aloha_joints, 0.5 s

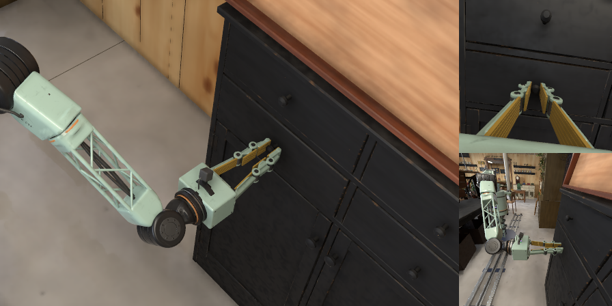R joints -22 90 42 105 74 46, 981 721 71, -1 100 0, 100 1 0, 24. Torso joints 205. Camera 1614 -190 1458, -39 48 -79, 67 73 11
[-0.382, 1.579, 0.727, 1.829, 1.298, 0.799, 0.14, 0.205]

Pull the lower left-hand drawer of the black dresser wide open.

[-0.300, 1.524, 0.881, 1.788, 1.379, 0.714, 0.00, 0.205]
